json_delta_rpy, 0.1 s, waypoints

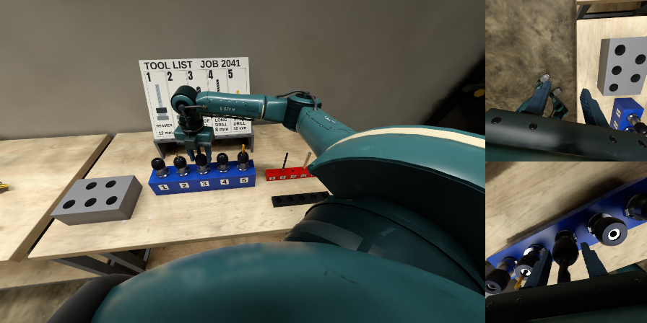R 496 -201 947, 0 0 -100, -73 -68 0, 49. L 493 266 1052, 0 0 -100, 64 -77 0, 50. Base. Head -40 46. Camera 91 -52 1346, 53 -45 -72, -64 -76 0

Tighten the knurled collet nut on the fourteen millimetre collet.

{"right": {"position": {"x": -0.1, "y": -0.1, "z": -0.5}, "rotation": {"roll": 0.0, "pitch": 0.0, "yaw": 38.7}}, "left": {"position": {"x": 0.3, "y": -0.2, "z": -0.5}, "rotation": {"roll": 0.0, "pitch": 0.0, "yaw": 0.4}}, "head": {"pan": 0.8, "tilt": 0.0}}
